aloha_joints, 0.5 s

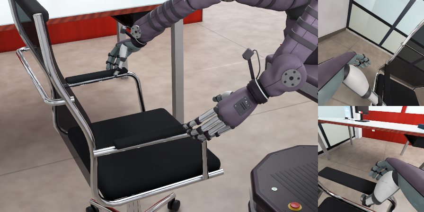R joints -21 73 -73 87 63 11 41, 663 -525 655, 51 0 -86, 1 -100 0, 60, tips 15 7 140, 21 81 141, 4 82 140, -12 82 136, -27 84 121. L joints 2 27 -4 125 -39 -24 84, 643 156 762, 27 -81 -52, -86 -45 25, 114, tips 15 24 137, 21 -109 141, 4 -109 141, -13 -110 136, -28 -111 118. Torso joints 329. Camera 1215 1196 1343, -36 -83 -43, -91 41 -3
[0.042, 0.465, -0.072, 2.181, -0.687, -0.419, 1.464, 1.00, 0.015, 0.024, 0.137, 0.021, -0.109, 0.141, 0.004, -0.109, 0.141, -0.013, -0.110, 0.136, -0.028, -0.111, 0.118, -0.363, 1.283, -1.277, 1.512, 1.107, 0.195, 0.719, 0.53, 0.015, 0.007, 0.140, 0.021, 0.081, 0.141, 0.004, 0.082, 0.140, -0.012, 0.082, 0.136, -0.027, 0.084, 0.121, 0.329]

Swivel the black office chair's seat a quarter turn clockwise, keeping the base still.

[0.043, 0.465, -0.071, 2.181, -0.688, -0.419, 1.465, 1.00, 0.015, 0.024, 0.137, 0.021, -0.109, 0.141, 0.004, -0.109, 0.141, -0.013, -0.110, 0.136, -0.028, -0.111, 0.118, -0.331, 1.346, -1.270, 1.455, 1.113, 0.191, 0.768, 0.25, 0.015, 0.017, 0.140, 0.021, 0.057, 0.141, 0.004, 0.058, 0.140, -0.012, 0.058, 0.136, -0.027, 0.060, 0.121, 0.329]
